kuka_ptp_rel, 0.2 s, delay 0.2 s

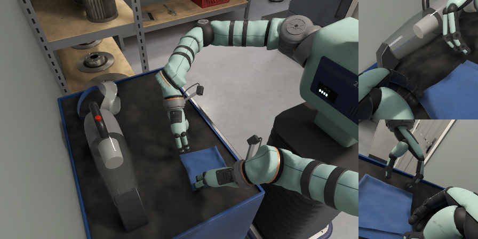R joints 70 62 -60 95 126 -57 -2, 518 -125 46, -13 25 -96, 53 84 15, 10, tips 13 28 104, 18 51 105, 4 51 105. L joints 105 49 -104 109 59 -40 112, 513 4 31, -3 -34 -94, -96 27 -7, 38, tips 13 -14 104, 18 -65 106, 3 -64 106. Torso joints 265. Camera 724 286 632, -29 -64 -72, -90 44 -3

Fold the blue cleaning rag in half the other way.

R: PTP_REL {A1 -0.21, A2 -2.51, A3 1.07, A4 -2.54, A5 1.12, A6 -3.66, A7 -7.35}
R: GRIP(11.4)
L: GRIP(37.7)
